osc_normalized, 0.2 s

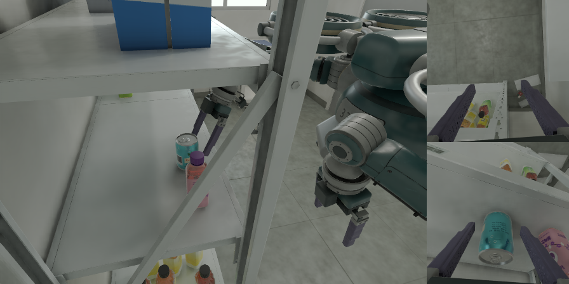R 463 -179 1264, 43 10 -90, -23 97 0, 80. L 256 151 1273, -26 -8 -96, -4 100 -8, 80. Camera 576 387 1677, -21 -79 -58, -97 24 3

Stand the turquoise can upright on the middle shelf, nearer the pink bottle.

[-0.228, -0.040, 0.029, -0.023, 0.047, -0.016, -0.99, 0.000, 0.000, 0.000, 0.000, 0.000, 0.000, -1.00]
